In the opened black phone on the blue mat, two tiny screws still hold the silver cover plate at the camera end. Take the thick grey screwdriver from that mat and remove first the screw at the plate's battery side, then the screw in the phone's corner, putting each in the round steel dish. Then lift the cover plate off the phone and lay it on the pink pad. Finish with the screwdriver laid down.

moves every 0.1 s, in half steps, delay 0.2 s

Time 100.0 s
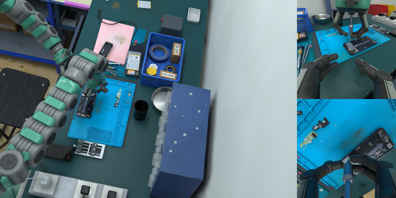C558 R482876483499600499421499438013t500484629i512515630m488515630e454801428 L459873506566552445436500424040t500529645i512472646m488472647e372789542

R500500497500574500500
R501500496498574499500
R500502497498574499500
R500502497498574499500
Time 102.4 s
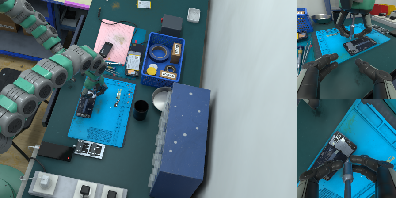C558 R480876482500600499591501541013t500484629i512515630m488515630e445777439 L459873506566552445436500424040t500529645i512472646m488472647e372789542

R500506503498574499500
R500506503498574499500
R503506503498574499500
R503506503498574499500
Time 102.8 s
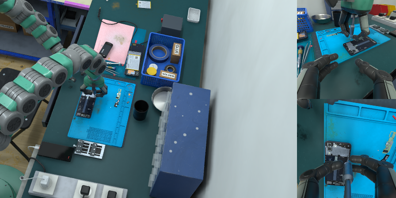C558 R480876483499600499599500488013t500484629i512515630m488515630e445777440 L459873506566552445436500424040t500529645i512472646m488472647e372789542

R503506503498574499500
R503506503501574498500
R503506503501574498500
R503506503498572499500
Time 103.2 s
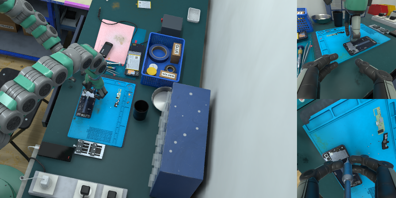C558 R480876483499600499582500443013t500484629i512515630m488515630e445777441 L459873506566552445436500424040t500529645i512472646m488472647e372789542

R503506503498572499500
R506506499500574500500
R506506499500574500500
R506506499498574499500
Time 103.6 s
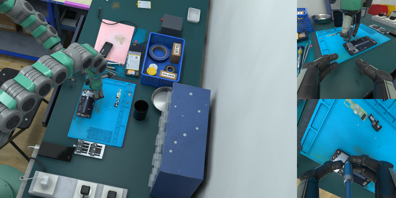C558 R481876484499600499534500406013t500484629i512515630m488515630e445777442 L459873506566552445436500424040t500529645i512472646m488472647e372789542

R504506498498574499500
R504506498500574497500
R506506499500574497500
R503506500500560500500
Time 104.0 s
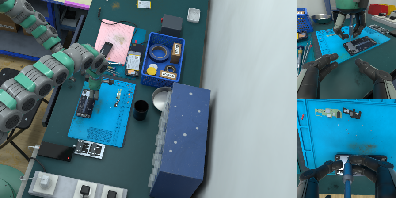C558 R481876484499600499487499401013t500484629i512515630m488515630e445777442 L459873506566551445436500424040t500529645i512472646m488472647e372789542

R503506500500532500500
hold
hold
hold
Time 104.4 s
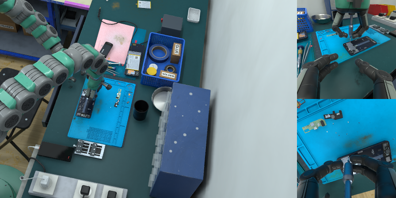C558 R482876484499600499453499412013t500484629i512515630m488515630e445777442 L459873506566552445436500424040t500529645i512472646m488472647e372789542

R503504497
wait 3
Rt500505500i500495500m500496500
hold
Ri500495500m500495500
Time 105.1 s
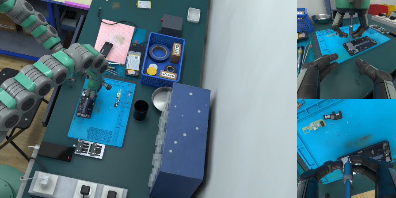C558 R482876484499600499453499412013t500484629i512515630m488515630e445777442 L459873506566552445436500424040t500529645i512472646m488472647e372789542

R504502498t500499500i500495500m500495500
R501502498500484500500i500495500m500501500
R501504498500452500500i500495500
R500504500500428500500t500502499i500500499m500498499
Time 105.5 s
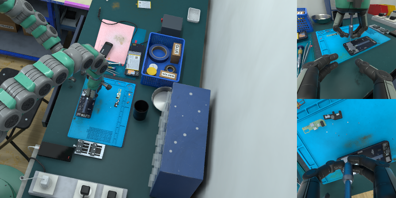C558 R482876484499600499453499412005t500488630i512509631m488511631e445777442 L459873506566552445436500424040t500529645i512472646m488472647e372789542

R500504500500418500500t500504498i500499498m500496498
R497504500500416500500
R498504499502418501500m500496499
R498504499502418501500
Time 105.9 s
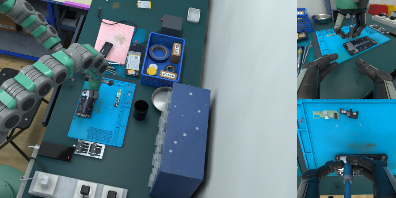C558 R481876484500600499495499400004t500488629i512507630m488511631e445777442 L459873506566552445436500424040t500529645i512472646m488472647e372789542

R500504497500416500500
R500504497500416500500t500503498
R498506496500418503500
R499506494500418503500
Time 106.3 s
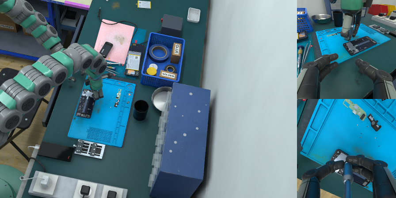C558 R481876483500600499559499419003t500488629i512507630m488510631e444776441 L459873506566552445436500424040t500529645i512472646m488472647e372789542

R501506496500416500500
R501506496500416500500
R501508496500416500500
R502506494499418502500
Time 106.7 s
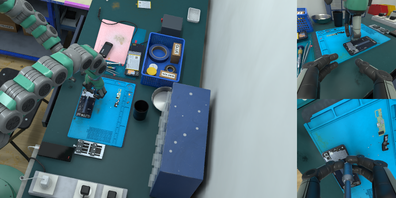C558 R480876483500600500594500466002t500489629i512507630m488509631e444776440 L459873506566551445436500424040t500529645i512472646m488472647e372789542

R502506494499418502500
R502508494500416503500
R502508494502416501500
R504506495500416500500
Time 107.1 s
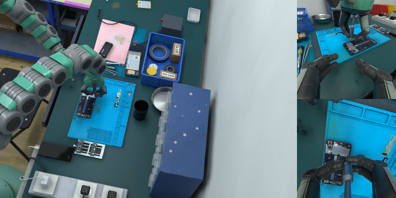C558 R480876482500600499598500518002t500488629i512507630m488509631e444776440 L459873506566552445436500424040t500529645i512472646m488472647e372789542

R504506495499416502500
R505506497499418502500
R505506497500418500500
R505506497500416500500
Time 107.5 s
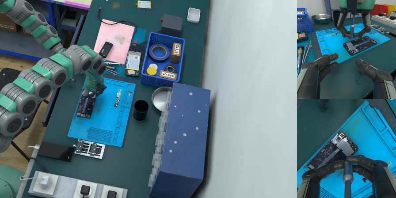C558 R480876482500600499571501570002t500489629i512507630m488509631e445777439 L459873506566552445436500424040t500529645i512472646m488472647e372789542

R505506497500416503500
R506504499500418503500
R506504499500418500500
R506506499500416500500
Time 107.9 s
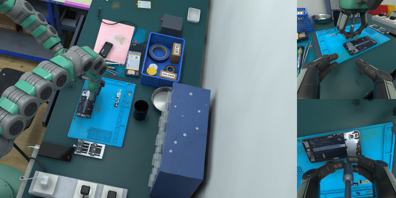C558 R481876481499600499512501599002t500489629i512507630m488509631e446779437 L459873506566552445436500424040t500529645i512472646m488472647e372789542

R504504501500416500500
R504504501502416501500i500497499
R504504501502416501500m500497498
R504504501500416500500t500503499
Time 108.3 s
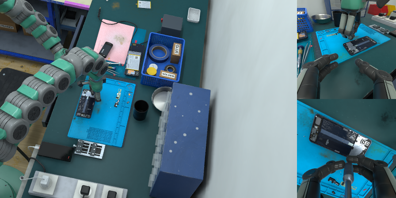C558 R482876481500600499454501589002t500489629i512507630m488509631e448782435 L459873506566552445436500424040t500529645i512472646m488472647e372789542

R503504503500418500500
R503504503500418503500
R502504504500416503500
R502504504502416501500
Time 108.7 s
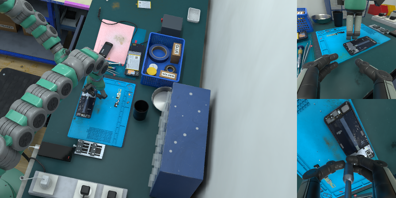C558 R483876482500600499416501554001t500490629i512507630m488509631e450786432 L459873506566552445436500424040t500529645i512472646m488472647e372789542

R500502503502416501500
R500502503502418501500
R499502502502418501500
R500502503502416501500
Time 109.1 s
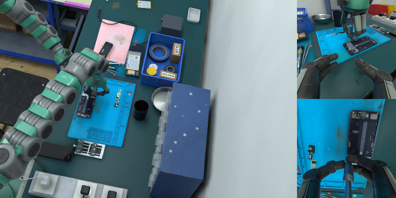C558 R483876483500600499400500497001t500490629i512506630m488510631e453795429 L459873506566552445436500424040t500529645i512472646m488472647e372789542

R499502502502416501500
R497502503500420500500
R499502502500448500500
hold
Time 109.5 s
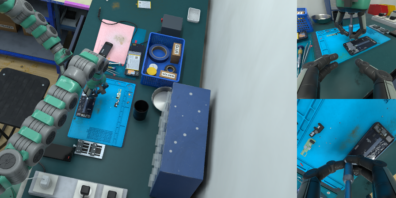C558 R482876483500600499424499435001t500490629i512506630m488509631e454801428 L459873506566552445436500424040t500529645i512472646m488472647e372789542

hold
R500502500500498500500
hold
Rt500503498
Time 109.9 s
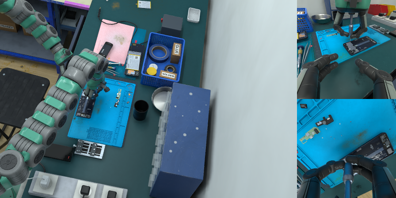C558 R482876483500600499435499424001t500490629i512506630m488509631e454801428 L459873506566552445436500424040t500529645i512472646m488472647e372789542

R501500498t500501499i500501500m500499499
Rt500497500i500506500m500503500
R500500500t500494500i500509500m500506499
Rt500494500i500509500m500506499
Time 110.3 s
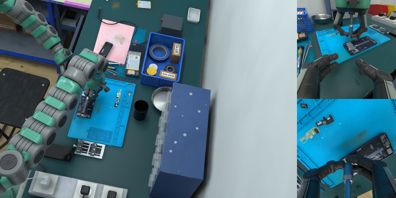C558 R482876483499600499435499424003t500489629i512507630m488510631e454801428 L459873506566551445436500424040t500529645i512472646m488472647e372789542

Ri500506500m500505499
Ri500503500m500503500
Ri500501500m500501500
hold
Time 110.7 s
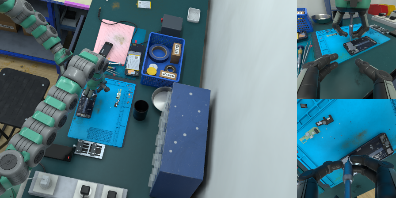C558 R482876483499600499435499424016t500483629i512516630m488516630e454801428 L459873506566552445436500424040t500529645i512472646m488472647e372789542

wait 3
R503500500500512500500
R503500500501542498500
R501500498500564497500
R501500498498572499500
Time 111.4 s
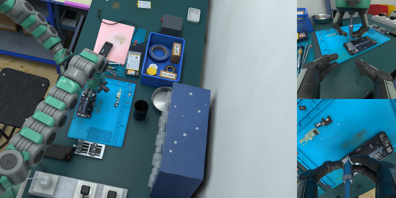C558 R482876483499600499430499429017t500482629i512516630m488516630e455801428 L459873506566552445436500424040t500529645i512472646m488472647e372789542

R501500498500574500500
R501500496500576500500
R501500496498576499500
R500500497500574497500
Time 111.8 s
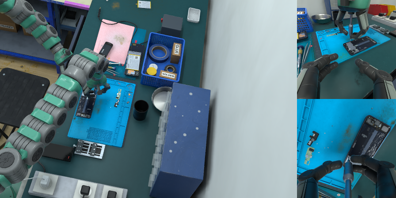C558 R483876482499600499402499482017t500482629i512516630m488516630e454797428 L459873506566551445436500424040t500529645i512472646m488472647e372789542

R501498498500574497500
R501500496498574499500
R498500499500572500500
R498500499500574497500
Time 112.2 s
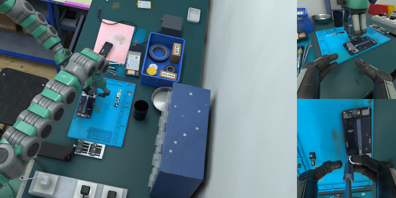C558 R483876482500600498405500530017t500482629i512516630m488516630e453793429 L459873506566551445436500424040t500529645i512472646m488472647e372789542

R498502496498574499500
R497500497498574499500
R497500497498574499500
R496502499498574499500
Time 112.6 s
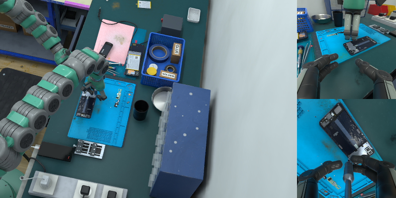C558 R483876481499600499435500576017t500482629i512516630m488516630e450786432 L459873506566551445436500424040t500529645i512472646m488472647e372789542

R497502500498574499500
R497502500498572499500
R496504499498572499500
R497502500497574497500
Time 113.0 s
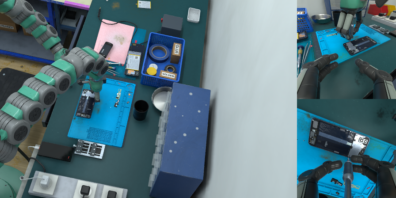C558 R482875481499600499484501599017t500482629i512516630m488516630e448781435 L459873506566551445436500424040t500529645i512472646m488472647e372789542

R499502502498574496500
R497502503500574497500
R499504502498574499500
R497504503498574499500
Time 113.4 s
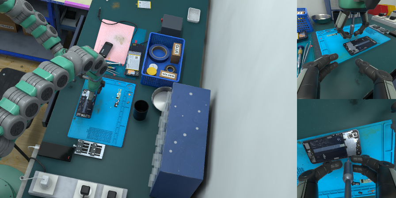C558 R481876481499600499544501590017t500482629i512516630m488516630e446778438 L459873506566551445436500424040t500529645i512472646m488472647e372789542

R499504502498574499500
R497504503498574499500
R497504503500574497500
R500504503500574497500
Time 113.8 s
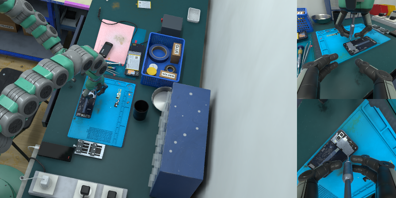C558 R480876481499600498581502559017t500482629i512516630m488516630e446777439 L459873506566552445436500424040t500529645i512472646m488472647e372789542

R500504503500572500500
R500504503500574500500
R500506503498574499500
R502506504498574499500
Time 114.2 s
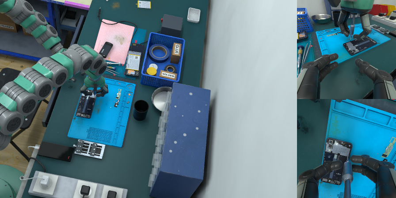C558 R480876482499600499600501501017t500482629i512516630m488516630e445776440 L459873506566552445436500424040t500529645i512472646m488472647e372789542

R502506504498574499500
R502506501498574499500
R502504501498574499500
R503506503500574500500
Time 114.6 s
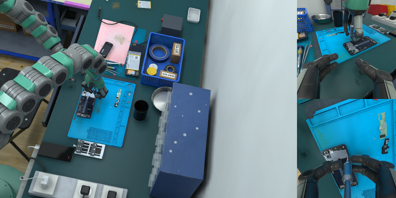C558 R480876483499600499589500454017t500482629i512516630m488516630e445776441 L459873506566551445436500424040t500529645i512472646m488472647e372789542

R504506501500574500500
R504506501498574499500
R503506503498572499500
R504506501500572497500
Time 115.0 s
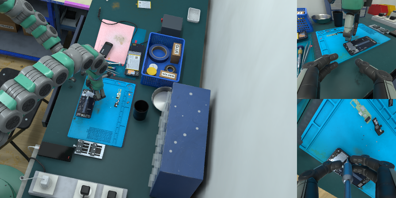C558 R481876483499600499546500411017t500482629i512516630m488516630e445777441 L459873506566551445436500424040t500529645i512472646m488472647e372789542

R503506500500574497500
R503504500498574499500
R504506498500574500500
R504506498500574500500
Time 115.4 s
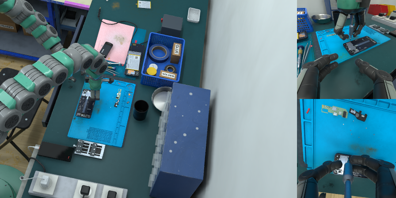C558 R481876484500600499500499400017t500482629i512516630m488516630e445776442 L459873506566551445436500424040t500529645i512472646m488472647e372789542

R504506498498560499500
R503506500498532499500
hold
hold
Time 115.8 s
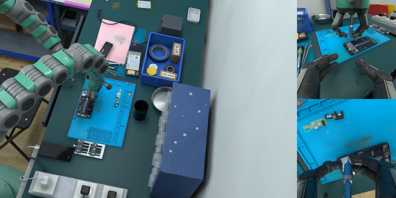C558 R482876483499600499454499411017t500482629i512516630m488516630e445777442 L459873506566552445436500424040t500529645i512472646m488472647e372789542

Rt500503500i500498500m500498500
Rt500506500i500495500m500496500
R501504498
Rt500504500i500495500m500496500
Rt500503500i500495500m500496500
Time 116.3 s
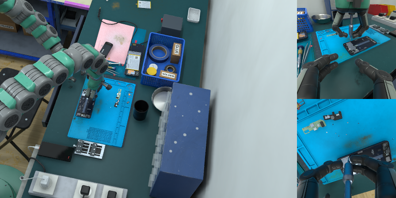C558 R482876483499600499453499412012t500485630i512514630m488515630e445777442 L459873506566552445436500424040t500529645i512472646m488472647e372789542

Rt500498500i500495500m500501500
R502504501500496500500i500495500
R500504500500468500500t500500499i500500499m500499500
R499506502500438500500t500503498i500499499m500497499
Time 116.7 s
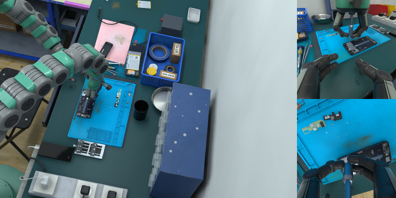C558 R482876483499600499453499412005t500488630i512509631m488512631e445777442 L459873506566552445436500424040t500529645i512472646m488472647e372789542

R497504500502422501500t500504498m500496499
R498504499502418501500
R498504499502416501500t500503499i500498499
R498506499502416501500
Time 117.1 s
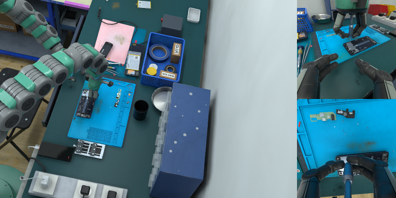C558 R481876484499600499495499400004t500488629i512508630m488511630e445777442 L459873506566552445436500424040t500529645i512472646m488472647e372789542

R498506499500416500500
R498506496500416500500m500497499
R498506496502418501500
R498506496502418501500
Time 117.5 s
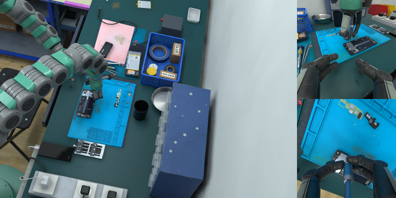C558 R481876484500600499552500415003t500489629i512507630m488511630e445776441 L459873506566552445436500424040t500529645i512472646m488472647e372789542

R500506497499416502500
R501506496499416502500
R499506494502416501500
R499506494502416501500
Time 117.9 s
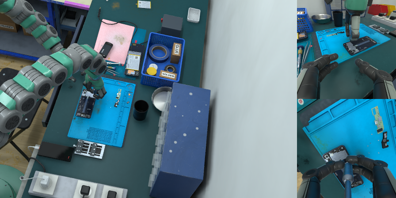C558 R480876483499600499591500459003t500489629i512507630m488510630e445776441 L459873506566552445436500424040t500529645i512472646m488472647e372789542

R502508494500418503500
R504506495499418502500
R504506495500416500500
R504508495502416501500
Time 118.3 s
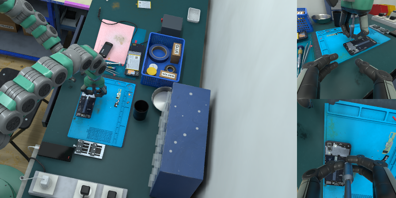C558 R480876482499600499599501510003t500489629i512507630m488510631e445776440 L459873506566552445436500424040t500529645i512472646m488472647e372789542

R504506495500418503500
R504506495499418502500
R503506497500416500500
R504506498502416501500
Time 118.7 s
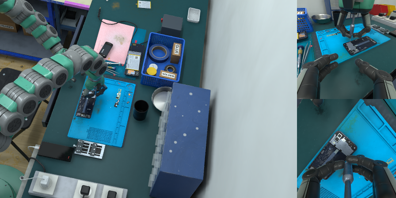C558 R480876482499600499572502570002t500489629i512507630m488510630e445777439 L459873506566552445436500424040t500529645i512472646m488472647e372789542

R504506498502416501500
R504504498500418500500
R506504499500418500500
R504506501500416503500
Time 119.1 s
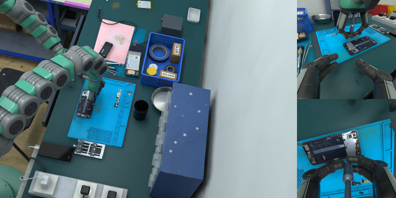C558 R481876481499600499519501598002t500489629i512507630m488510630e446778437 L459873506566552445436500424040t500529645i512472646m488472647e372789542

R506506499500416503500
R504504501502416501500
R504504501502418501500
R503504503500418500500
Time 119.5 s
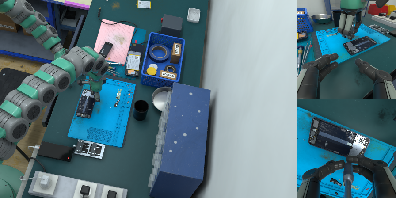C558 R482876481499600499461501592002t500489629i512507630m488510630e448781435 L459873506566552445436500424040t500529645i512472646m488472647e372789542

R503506503502416501500
R502506504502416501500t500503499i500497499
R500506503502416501500
R500504503502416501500m500497499
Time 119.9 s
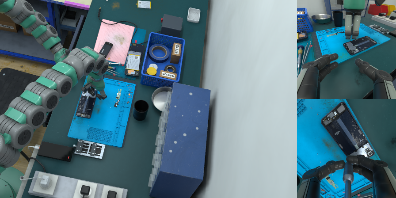C558 R483876482500600498420501560002t500489629i512507631m488510631e450785433 L459873506566552445436500424040t500529645i512472646m488472647e372789542

R500504503502418501500t500503498
R497504503502418501500t500503498
R499504504502416501500
R497504503500416503500
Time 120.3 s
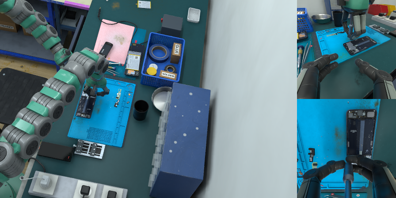C558 R483876482500600499400500497001t500490629i512506631m488510631e453795429 L459873506566552445436500424040t500529645i512472646m488472647e372789542

R500502503500416503500
R499502502502416501500
R497502500502432501500
R499502502500464500500
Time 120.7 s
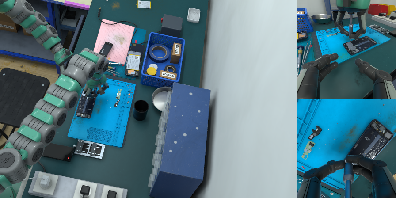C558 R483876483500600499419499441001t500490629i512506631m488510631e454800428 L459873506566552445436500424040t500529645i512472646m488472647e372789542

R500502500500488500500
hold
hold
hold
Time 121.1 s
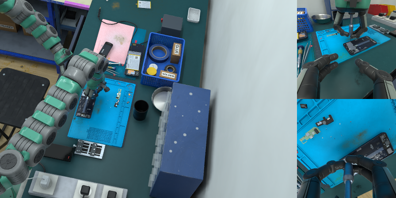C558 R482876483499600499435499424001t500490629i512506631m488510631e454801428 L459873506566552445436500424040t500529645i512472646m488472647e372789542

Rt500504498m500497498
R500500500t500502499i500500499m500498499
Rt500497499i500505499m500502499
Rt500494500i500509500m500505499
